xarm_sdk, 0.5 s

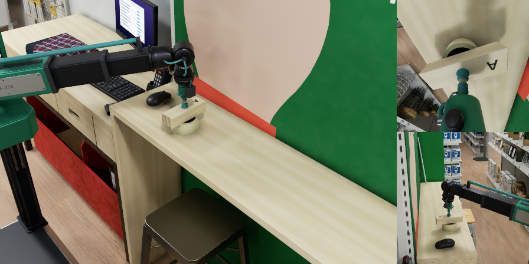R 501 587 87, 0 0 -100, 0 100 0, 0. Camera 1497 -211 846, -63 54 -56, 65 76 0
arm.set_servo_cartesian([501.2, 586.9, 86.8, -180.0, 0.0, 180.0])
arm.set_gripper_position(0)

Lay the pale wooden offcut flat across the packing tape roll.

arm.set_servo_cartesian([500.8, 586.5, 85.7, -180.0, 0.0, 180.0])
arm.set_gripper_position(850)
